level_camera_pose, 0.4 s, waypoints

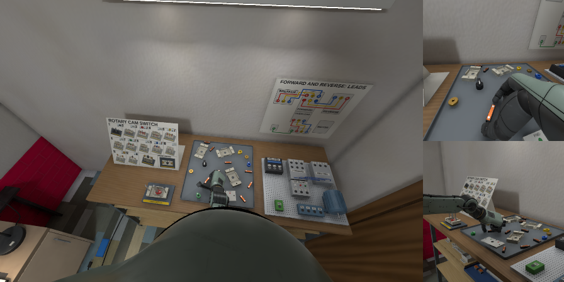R -22 944 440, -46 84 29, 54 0 84, 35, tips 20 19 149, 20 92 150, 8 53 89, -13 48 80. Base. Camera 953, 0 79 61, 100 0 0
R495736360454584529554500584035t500500500i500500500m500500500r500500500 B500500500

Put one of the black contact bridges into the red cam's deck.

R494736360455584531557500582035t499500500
